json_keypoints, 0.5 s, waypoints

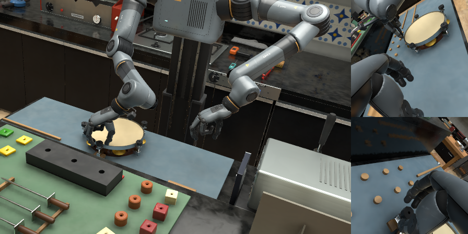R 597 -119 82, 0 0 -100, 39 -92 0, 31, tips 17 23 123, 26 71 125, 6 71 124, -13 40 66. L 456 224 141, 0 0 -100, -45 89 0, 55, tips 16 -11 123, 27 -83 125, 6 -83 125, -13 -40 66. Base. Camera 1590 373 815, -85 -20 -48, -30 94 14
{"right": {"points": [597.6, -119.5, 202.3, 587.1, -95.8, 82.3, 607.2, -143.0, 82.2], "thumb": [16.7, 22.9, 123.5], "index": [25.7, 70.7, 124.8], "middle": [5.6, 70.7, 124.3], "ring": [-13.1, 40.3, 65.9]}, "left": {"points": [456.4, 223.7, 260.7, 439.0, 257.7, 140.9, 472.8, 190.3, 140.5], "thumb": [16.5, -10.8, 123.2], "index": [26.8, -82.6, 124.8], "middle": [5.6, -82.9, 124.7], "ring": [-13.1, -40.4, 66.3]}, "base": [0.0, 0.0, 0.000]}

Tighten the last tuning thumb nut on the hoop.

{"right": {"points": [595.3, -118.3, 200.7, 568.2, -117.2, 81.0, 619.6, -119.1, 80.4], "thumb": [16.9, 23.0, 123.5], "index": [26.0, 71.1, 124.8], "middle": [5.6, 70.2, 124.4], "ring": [-13.2, 40.3, 66.1]}, "left": {"points": [455.9, 222.7, 261.2, 438.4, 257.0, 141.4, 472.4, 189.2, 141.0], "thumb": [16.6, -10.5, 123.2], "index": [26.7, -82.8, 124.8], "middle": [5.6, -82.9, 124.6], "ring": [-13.3, -40.7, 66.1]}}
